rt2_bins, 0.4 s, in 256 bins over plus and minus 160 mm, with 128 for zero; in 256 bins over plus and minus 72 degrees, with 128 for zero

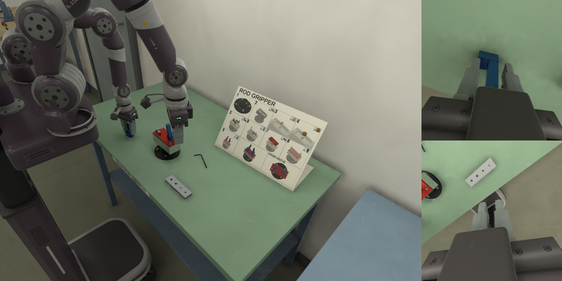R 311 -338 1085, -1 0 -100, -44 -90 0, 13. L 349 126 840, 0 1 -100, 34 -94 0, 37. Base. Camera -69 -892 1602, 54 57 -62, 74 -67 3

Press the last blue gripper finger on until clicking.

0 128 128 128 128 128 128 219 128 128 129 128 128 128 254 128 128 128
